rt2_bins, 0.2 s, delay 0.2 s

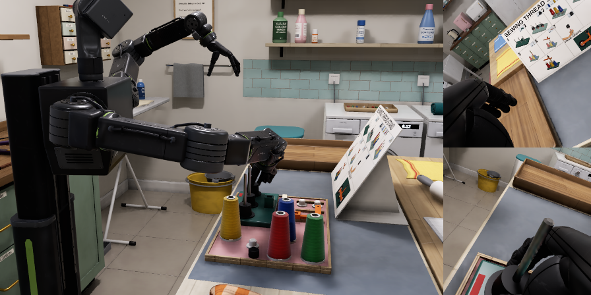R 491 86 59, -35 13 -93, 34 94 0, 27, tips 13 20 104, 21 58 105, 4 60 104, -9 35 47, -18 35 43. L 392 412 366, 0 0 -100, -100 0 0, 81, tips 13 10 103, 18 -89 104, 3 -90 105, -11 -90 102, -24 -88 86. Base. Camera 436 -1170 500, -3 97 -25, 100 3 0

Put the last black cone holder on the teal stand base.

0 128 129 128 128 128 128 156 128 127 128 128 129 128 128 129 128 128 128 128 128 128 128 128 128 128 128 128 128 0 128 128 128 128 128 128 128 128 128 128 128 128 128 128 128 128 128 128
